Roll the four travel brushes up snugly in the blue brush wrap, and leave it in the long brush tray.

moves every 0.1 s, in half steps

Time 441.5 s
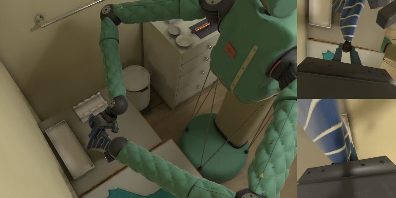C558 R435820399436566460444424466015e459761545 L461806369479594528583502556024e573712293

hold
hold
hold
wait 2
R511506505500500502500 L511508505
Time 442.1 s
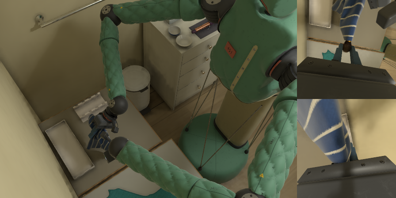C558 R435820399436565460444424466015e459761545 L461806369479594528583502556024e573712293

R520518511499500504500 L520522513
R527526514498500508500 L529532517
R533530518496500509500e507516497 L536536521502500500500e498526502
R535528518496500509500e511526505 L536536521e498526500
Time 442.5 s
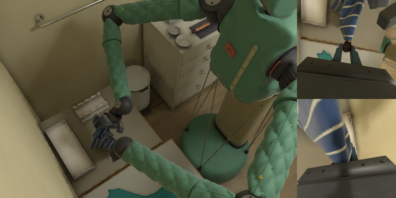C558 R440826402433562459448421467015e461765547 L466813372479593528583502556024e574714293

R531526517498500508500e510524500 L533534518502500502500e498528502
R529526519500500508500e514528503 L531534517503500503500e500530500
R527522516500500508500e514526503 L533532518
R530526519500500508500e513526505 L535532518504500501500
